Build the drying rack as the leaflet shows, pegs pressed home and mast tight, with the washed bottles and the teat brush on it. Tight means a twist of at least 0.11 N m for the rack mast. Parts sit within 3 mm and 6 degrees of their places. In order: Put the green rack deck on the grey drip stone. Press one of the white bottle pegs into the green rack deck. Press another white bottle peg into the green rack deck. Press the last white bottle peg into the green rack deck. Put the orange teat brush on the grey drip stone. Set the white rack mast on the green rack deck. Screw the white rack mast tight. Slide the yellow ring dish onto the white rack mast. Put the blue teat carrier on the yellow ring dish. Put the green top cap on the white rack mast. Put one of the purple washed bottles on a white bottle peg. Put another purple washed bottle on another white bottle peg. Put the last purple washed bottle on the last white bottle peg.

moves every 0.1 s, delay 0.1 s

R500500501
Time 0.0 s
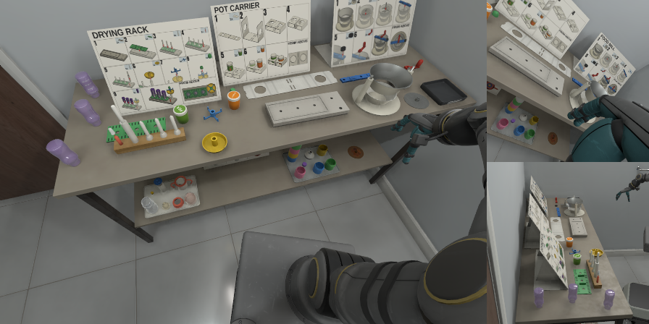C557 R595607333501600500512500599081t513490603i518589604m503589605e545544249 E507557

B504501504
B513505513
B525511526
B537516539
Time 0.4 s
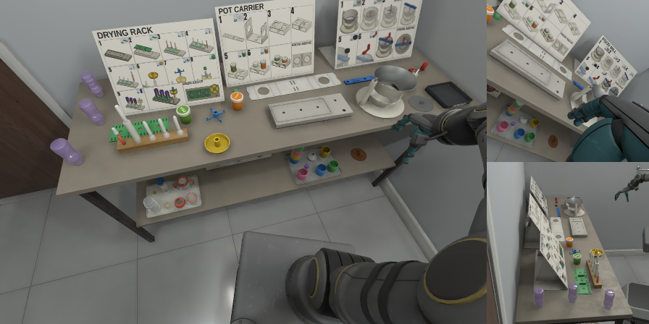C558 R593607336501600501510499599081t513490603i518589604m503589605e545544252 E507557

B547520549
B553523556
B557526561
B558527562
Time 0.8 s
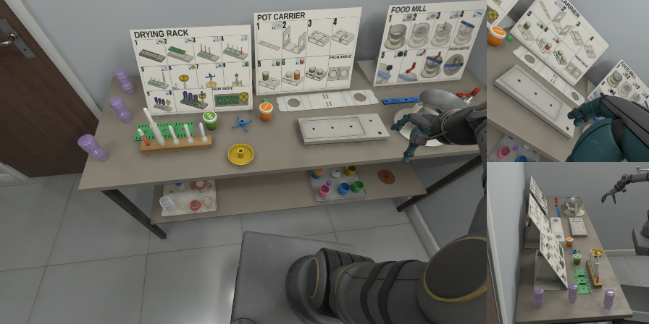C558 R587609339501600500506500600081t513490603i518589604m503589605e544545249 E507557

B557525560
B551522554
B543519546
B533514535
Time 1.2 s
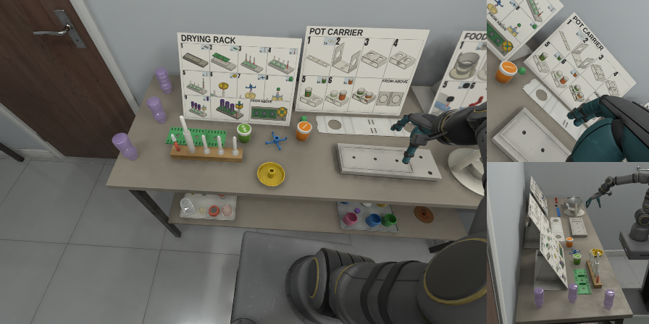C558 R589609340501600500508500600081t513490603i518589604m503589605e544545251 E507557

B521509522
B509504509
hold
R501499498
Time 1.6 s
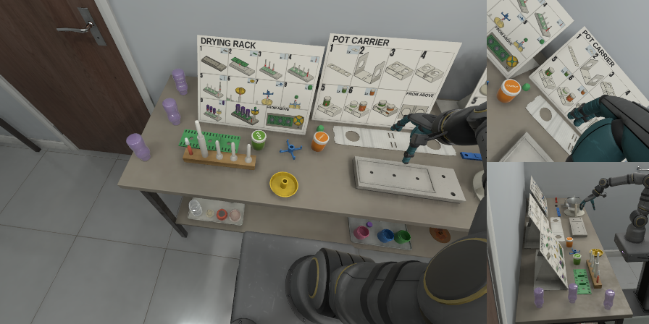C558 R593608331501600500511500599081t513490603i518589604m503589605e545545247 E507557

hold
hold
E499498
E496487
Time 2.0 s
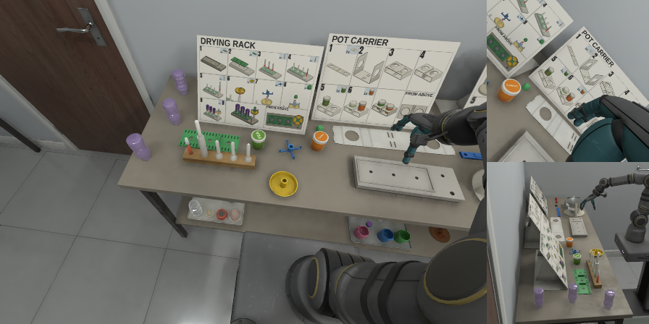C558 R593608332501600500511500599081t513490603i518589604m503589605e545545248 E507557

E491472
E489467
E492475
hold
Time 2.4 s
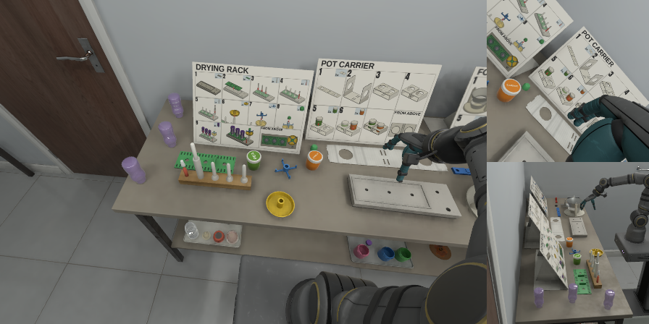C552 R594608332501600500511500599081t513490603i518589604m503589605e545545248 E505551

hold
hold
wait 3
R496501502500498500500
R490501504500496500500
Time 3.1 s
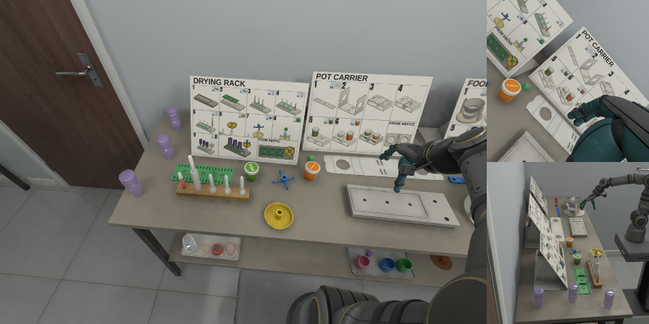C549 R589609334501600500509500600081t513490603i518589604m503589605e543546249 E505550

R482502508500494501500
R474503511499491501500
R466504514499488501500
R459504516499485501500
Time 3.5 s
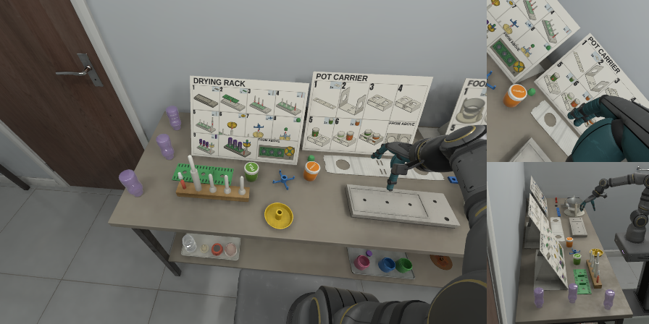C550 R582609337500600500501500600081t513490603i518589604m503589605e543545249 E505550

R453505517499483502500
R449506518499482502500
R447507520499481503500
R447508521499481502500
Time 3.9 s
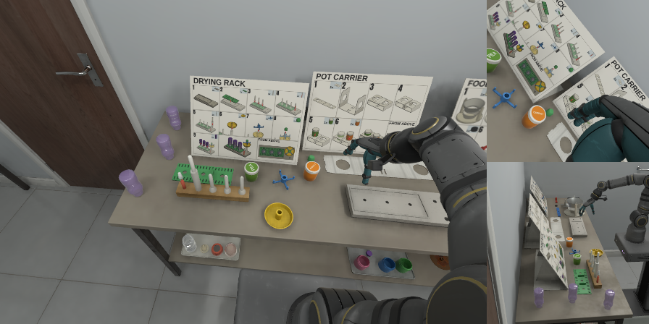C549 R565612343498600498479501598081t513490603i518589604m503589605e543546251 E505550

R447508522499481502500
R447508521499481502500
R447507521499481503500
R447506521499481503500
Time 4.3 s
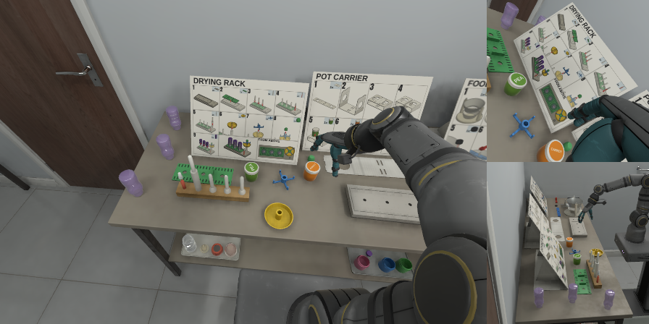C549 R547615351497600496457502590081t513490603i518589604m503589605e543545259 E505550

R446505521499481503500
R446506521499481502500
R446506520499481502500
R446506520500481502500
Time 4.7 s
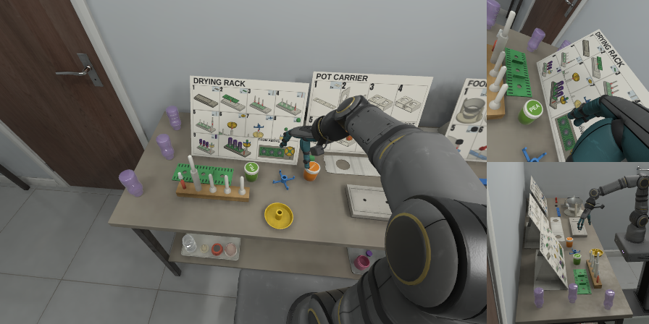C549 R528617358496600493438503578081t513490603i518589604m503589605e541546269 E505550

R446506520500481503500
R447506520500482503500
R449506520499482503500
R452506519499483502500
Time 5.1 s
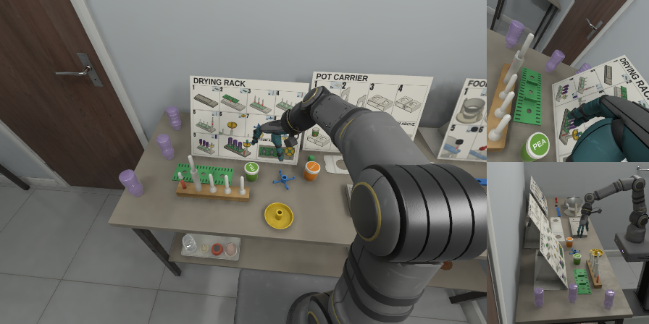C550 R512619364495600492424501565081t513490603i518589604m503589605e537549281 E505550

R459505516499485502500
R465504513500488502500
R474503510500491502500
R482502507500494501500
